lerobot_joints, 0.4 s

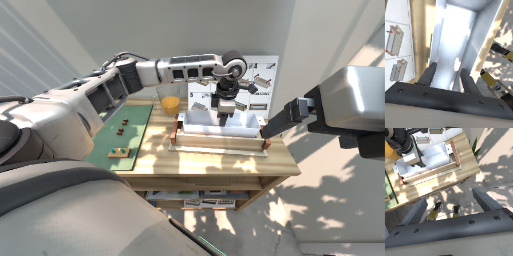R joints -38 147 77 133 -70 69 -104, 313 -58 318, 38 14 -91, 34 -94 0, 110. L joints 79 32 -80 94 -99 94 -3, 467 122 129, 1 0 -100, -90 -43 -1, 58. Torso joints 459. Base. Head 30 48. Camera 108 40 481, 58 34 -74, 50 -87 0
{"right_j1.pos": -37.7, "right_j2.pos": 146.9, "right_j3.pos": 76.7, "right_j4.pos": 132.8, "right_j5.pos": -69.7, "right_j6.pos": 68.5, "right_j7.pos": -104.2, "right_grip.pos": 100, "left_j1.pos": 79.1, "left_j2.pos": 32.2, "left_j3.pos": -80.0, "left_j4.pos": 94.3, "left_j5.pos": -99.4, "left_j6.pos": 94.4, "left_j7.pos": -3.4, "left_grip.pos": 53, "t1.pos": 459.5, "forward.pos": 0.0, "left.pos": 0.0, "turn_left.pos": 0.0, "pan.pos": 30.1, "tilt.pos": 48.0}

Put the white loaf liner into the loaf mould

{"right_j1.pos": -37.7, "right_j2.pos": 146.9, "right_j3.pos": 76.7, "right_j4.pos": 132.8, "right_j5.pos": -69.7, "right_j6.pos": 68.5, "right_j7.pos": -104.2, "right_grip.pos": 100, "left_j1.pos": 75.1, "left_j2.pos": 32.0, "left_j3.pos": -82.3, "left_j4.pos": 93.1, "left_j5.pos": -103.1, "left_j6.pos": 90.0, "left_j7.pos": -4.1, "left_grip.pos": 55, "t1.pos": 459.5, "forward.pos": 0.0, "left.pos": 0.0, "turn_left.pos": 0.0, "pan.pos": 30.1, "tilt.pos": 48.0}
